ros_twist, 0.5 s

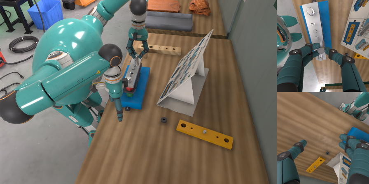R 361 -360 213, 0 -1 -100, -47 88 -1, 86, tips 0 -52 145, 12 51 147, -12 51 147. L 373 -38 235, -2 -2 -100, 98 -18 -2, 10, tips 0 12 145, 12 -15 146, -12 -16 146. Base. Camera 546 -815 784, -15 69 -71, 98 21 -1

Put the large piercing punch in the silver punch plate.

right_twist: {linear: {x: 0.000, y: 0.000, z: 0.000}, angular: {x: 0.00, y: 0.00, z: 0.00}}
right_gripper: {position: 0.087}
right_thumb: {thumb_x: 0.000, thumb_y: 0.000, thumb_z: 0.000}
right_index: {index_x: 0.000, index_y: 0.000, index_z: 0.000}
right_middle: {middle_x: 0.000, middle_y: 0.000, middle_z: 0.000}
left_twist: {linear: {x: -0.021, y: -0.047, z: -0.037}, angular: {x: 0.00, y: 0.00, z: 0.00}}
left_gripper: {position: 0.000}
left_thumb: {thumb_x: 0.000, thumb_y: 0.000, thumb_z: 0.000}
left_index: {index_x: 0.000, index_y: 0.000, index_z: 0.000}
left_middle: {middle_x: 0.000, middle_y: 0.000, middle_z: 0.000}
cmd_vel: {linear: {x: 0.000, y: 0.000}, angular: {z: 0.000}}
